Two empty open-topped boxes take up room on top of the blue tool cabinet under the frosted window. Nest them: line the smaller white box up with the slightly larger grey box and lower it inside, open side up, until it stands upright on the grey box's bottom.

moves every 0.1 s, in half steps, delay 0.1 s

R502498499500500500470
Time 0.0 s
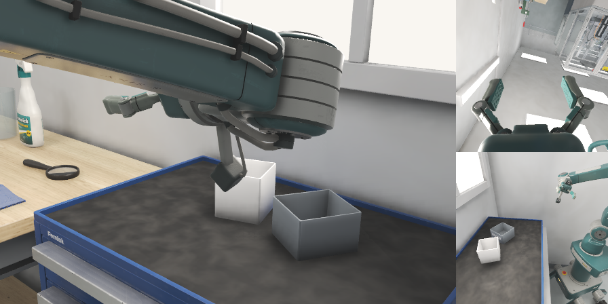C517 R477526383430514570436529429070

R503500505500498496500
R508502516501494488500
R517508534504488476500
R527516554505482462500
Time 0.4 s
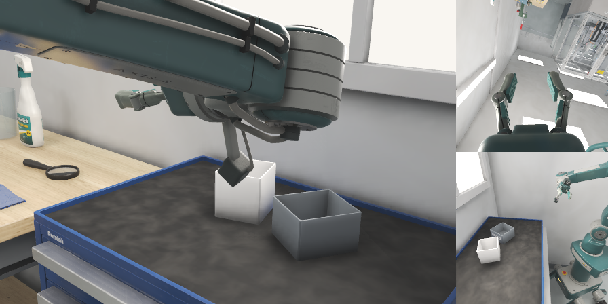C517 R479527387428520567442536427039

R537526573508478449500
R543534586507472438500
R547540593509470433500
R547544595510470430500
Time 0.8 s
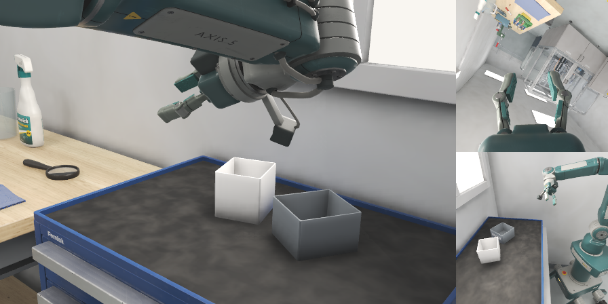C517 R487535406431549554480558421040

R546548591510470430500
R545550589509468428500
R544550588509468428500
R542548584510470430500
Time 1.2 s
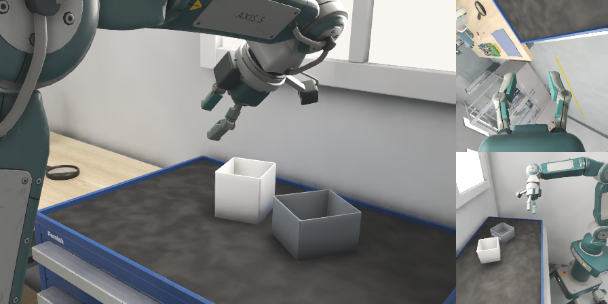C517 R497546426453577543532560427040

R544546583510470430500
R543544581511470428500
R543544581511470428500
R541542582510470430500
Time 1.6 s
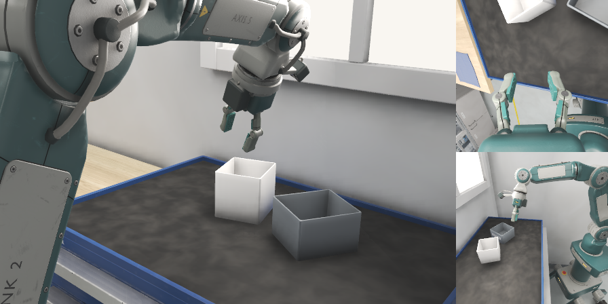C517 R507557445488590542574536444040

R539542579509472437500
R536542572507478447500
R530542559505484462500
R523536547505490475500
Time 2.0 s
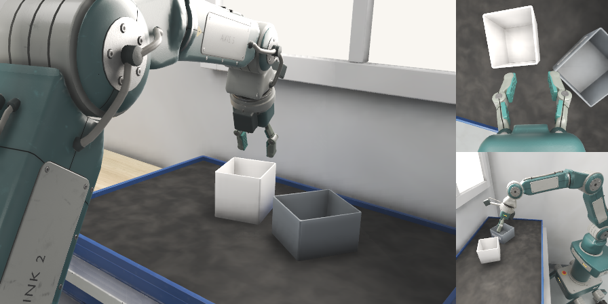C517 R514567461515588546591505460040

R518526531504496487500
R511516517
R505508506501500497500
hold
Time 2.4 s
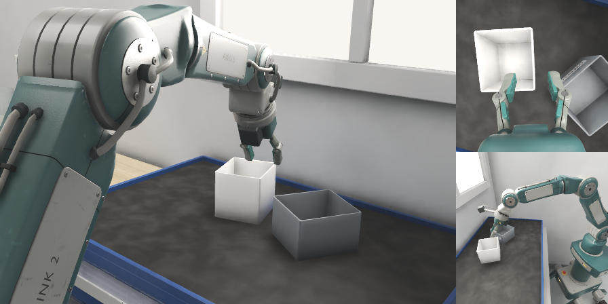C517 R517572466520586548593500462040

hold
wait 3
R503496496
R502494495
hold
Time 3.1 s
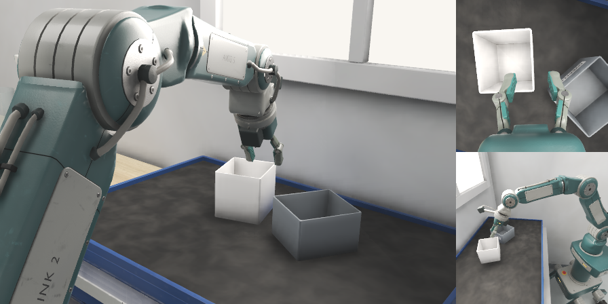C517 R517572466520586548593500462040

hold
hold
R503502501
R504508504
R506514508
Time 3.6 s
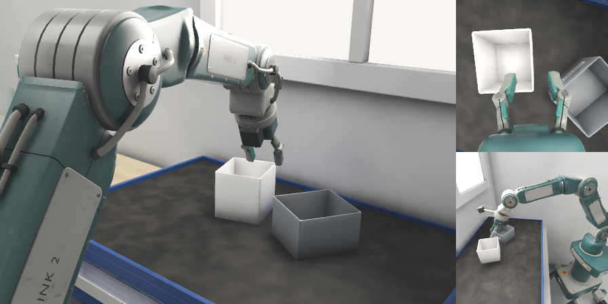C517 R517573467520586548593500462040

R505518511
R506520513501500502500
R506520513
R507520510
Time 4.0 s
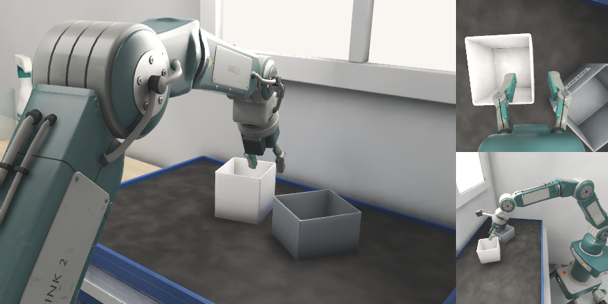C517 R519578470519586548593500462040

R506518508
R504514507
R503508505
hold
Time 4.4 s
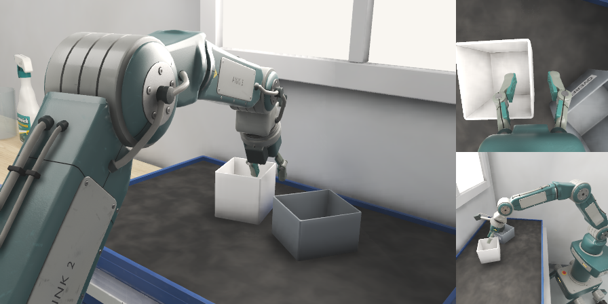C517 R520582472519586548593500462040

hold
hold
R501498497500500500460
hold
hold
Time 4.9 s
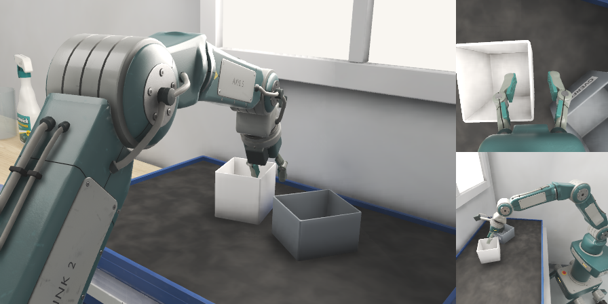C517 R520582472519586548593500462036

hold
hold
hold
R499490498
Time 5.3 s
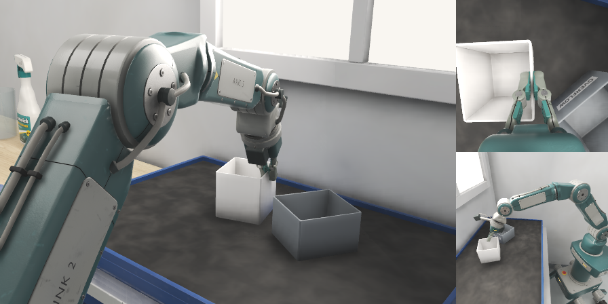C517 R520582472519586548593500462002

R499480498
R501460497
R500440496
R504420489500504500500
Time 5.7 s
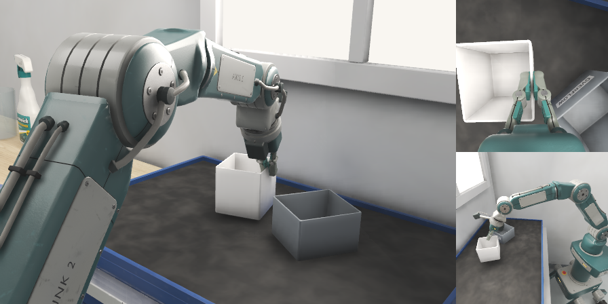C517 R520577472519586548593500462002

R513406480500512500500
R521416465500522500500
R529444450501530502500
R534468443500536500500
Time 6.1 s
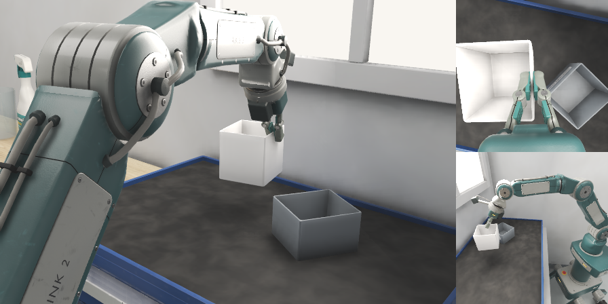C517 R523559466525586545587500451002

R534486443500538500500
R532494444500538500500
R532500444500536500500
R530502445500536500500
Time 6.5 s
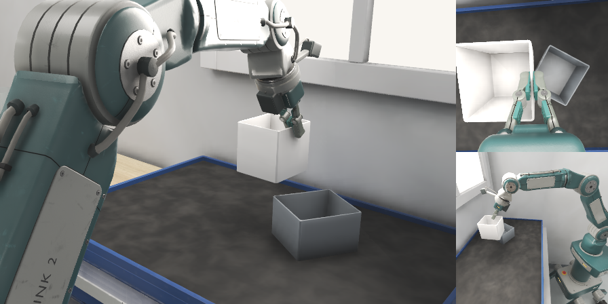C517 R530557454536586536570501429002

R530504445500538500500
R529504445500536500500
R525508452500534500500
R521506458500530500500
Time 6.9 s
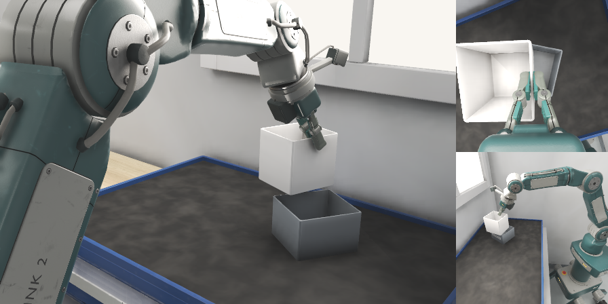C517 R537559443545586525548501412002

R517506467500524500500
R513504476500518500500
R509502482500510500500
R505500488500506500500
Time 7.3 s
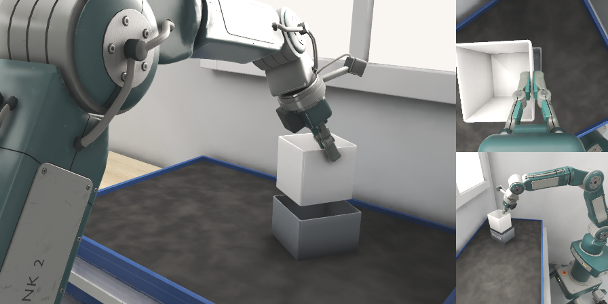C517 R540561437548586517533501406002

hold
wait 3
R499496498
hold
hold
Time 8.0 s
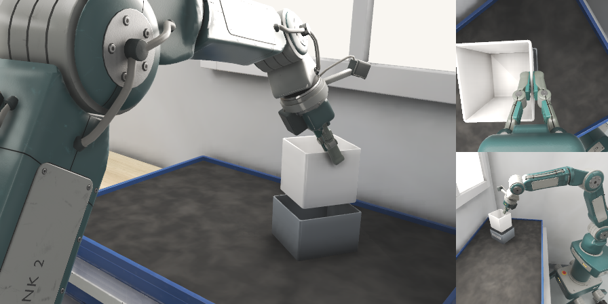C517 R541561436549586517531501405002

R499502498
R498510496500498500500
R498518496
R498522496
R498530496
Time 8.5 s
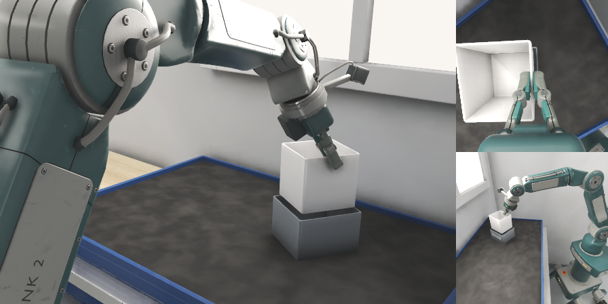C517 R541564436549586517532500405002

R501534497
R501538497
R499540498
R499536498
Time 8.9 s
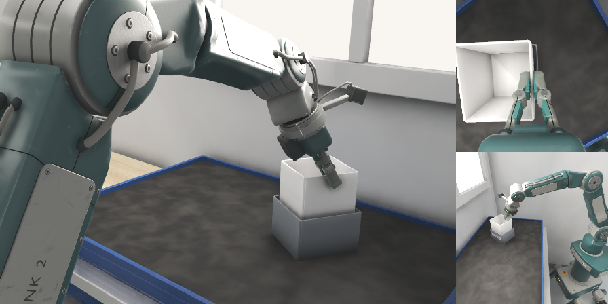C517 R541573435549586517532500405002

R499528498
R501520497
R499516498
R498510496
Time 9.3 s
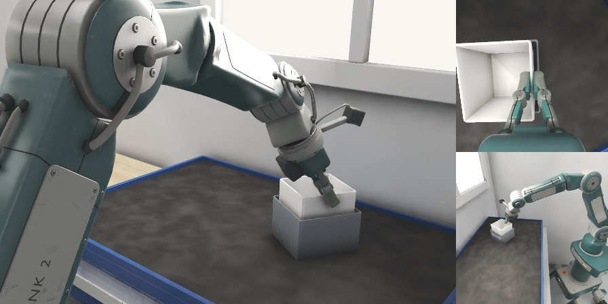C517 R541580436549586517532500405002

R499506498
hold
hold
R501500497500500500534
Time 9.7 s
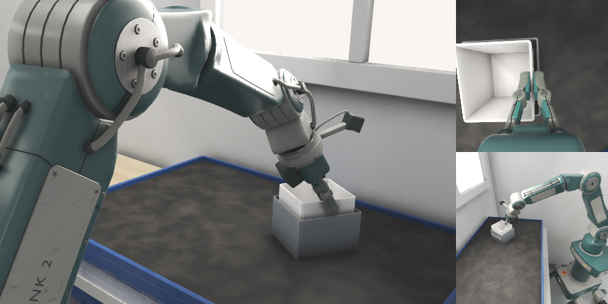C517 R540581436549586517532501405002

hold
hold
hold
R499496498
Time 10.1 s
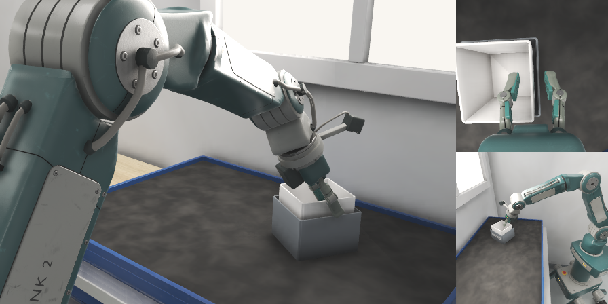C517 R541582436549586517532500405040

hold
R499494498
R496486496
R488476495
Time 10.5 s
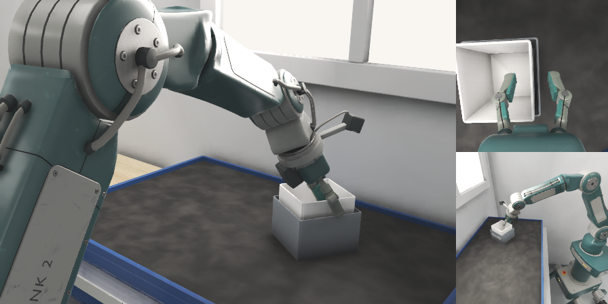C517 R540580435549586517532500405040

R480462492
R472450489
R461440484
R451436482
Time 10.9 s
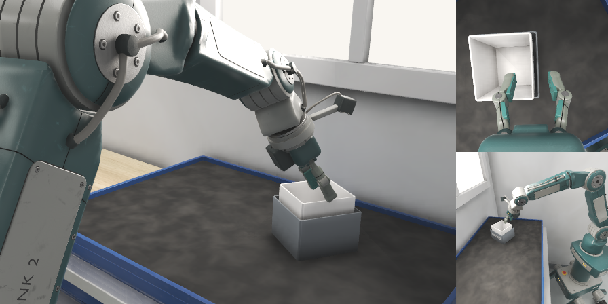C517 R534571433549586517532501405040

R451442482
R455452482
R461460484
R466470486
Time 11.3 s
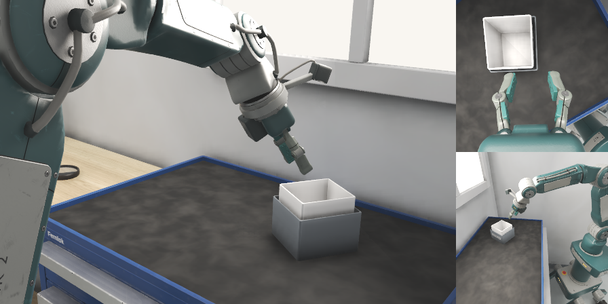C517 R524560430549586517532501405040

R477478489
R487486491
R494492496
hold
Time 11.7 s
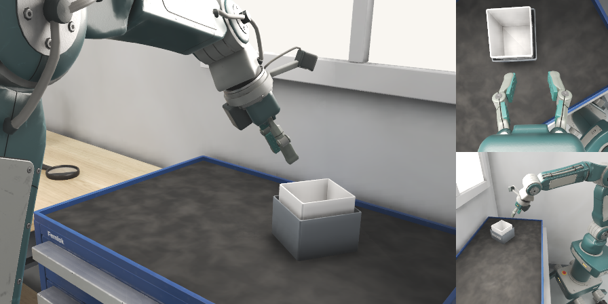C517 R520557429549586517532500405040

hold
hold
hold
hold
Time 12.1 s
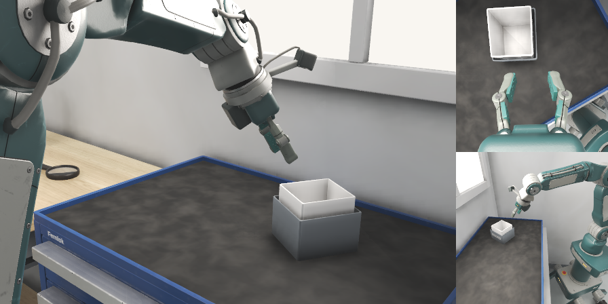C517 R520557429549586517532500405040

hold
hold
hold
hold
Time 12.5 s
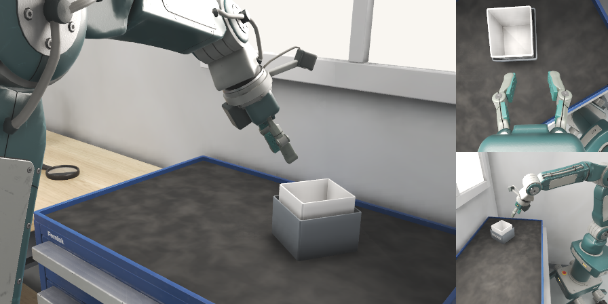C517 R520557429549586517532500405040

done
